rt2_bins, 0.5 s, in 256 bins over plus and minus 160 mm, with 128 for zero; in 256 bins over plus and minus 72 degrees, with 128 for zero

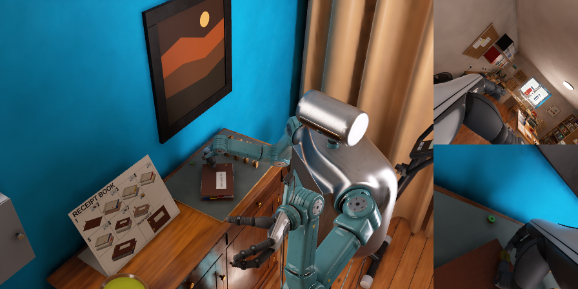R 340 -556 41, 0 0 -100, 19 -98 0, 7, tips 15 32 106, 18 62 107, 7 45 63. L 464 408 611, 99 -11 0, -11 -99 0, 96, tips 15 12 123, 21 -106 124, 4 -106 125. Base. Camera 621 1024 1339, -16 -79 -59, -97 22 -3

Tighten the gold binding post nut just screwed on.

0 128 128 128 128 128 104 255 128 128 128 128 128 128 128 128 128 128 128 128 128 128 128 0 128 128 128 128 128 128 128 128 128 128 128 128
